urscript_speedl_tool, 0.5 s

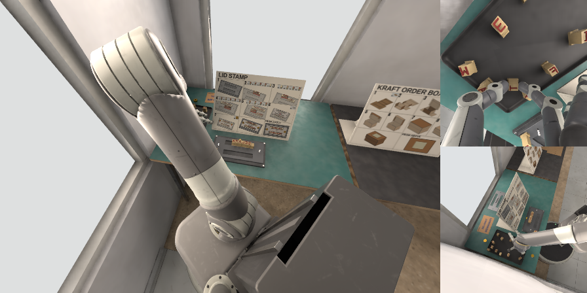R -165 637 567, 6 100 4, 83 -7 56, 17, tips 0 -22 176, 30 124 157, 0 19 179, -30 123 159. Base. Head -42 54. Camera 678, 0 81 59, 100 0 0

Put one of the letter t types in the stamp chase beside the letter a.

speedl(in_tool([-0.003, 0.009, -0.074, 0.00, -0.01, 0.03]), a=5)
rq_move(255)
set_thumb([0.000, 0.014, -0.007])
set_index([0.000, -0.018, 0.015])
set_middle([0.000, -0.023, -0.011])
set_ring([0.000, -0.024, 0.020])
set_base([0.000, 0.000, 0.000])
set_head([0.00, 0.00])
